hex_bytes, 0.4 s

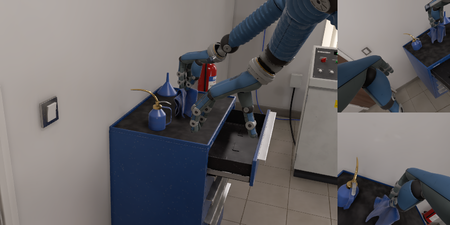R 101 529 1680, -18 96 20, -72 -26 65, 0, tips 27 64 198, 38 87 201, 7 84 200, -22 81 194. L 210 501 1137, 0 100 0, 94 0 -33, 154, tips 26 17 196, 37 -167 198, 7 -168 200, -22 -169 194. Camera 840, 1 37 93, 100 -4 0

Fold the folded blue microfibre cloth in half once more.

8225F764684683D4ACFF38008008008008008008008008008008008007FF801800800800800000800800800800800800800800800800800800
